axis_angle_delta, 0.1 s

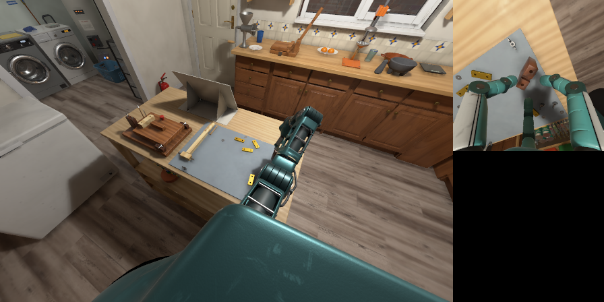R 25 -627 131, 0 0 -100, -47 88 0, 46, tips 0 -31 152, 27 16 153, -27 16 152. Base. Head -64 51. Camera 63 -68 695, 28 -56 -78, -90 -44 0

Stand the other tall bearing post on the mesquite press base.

position: 0.0 0.0 -2.9; rotation: 0.93 -0.28 0.26 0.1; gripper: 4.6; thumb: 0.0 0.1 0.0; index: -0.1 0.0 -0.1; middle: -0.1 0.1 0.0
base: 0.0 0.0 0.0
head: 0.1 0.0
